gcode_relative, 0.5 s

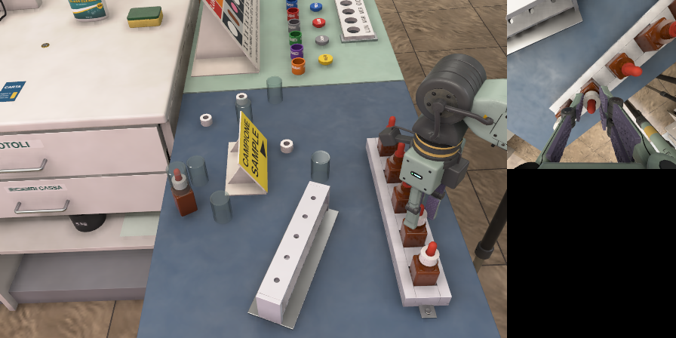R 470 154 99, 0 1 -100, -71 -71 0, 25. Base. Camera 697 639 715, 5 -70 -71, -100 1 -8

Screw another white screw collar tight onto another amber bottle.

G91 G1 X-1.2 Y-0.8 Z-0.2 A0.0 B0.1 C-21.1 S22.7
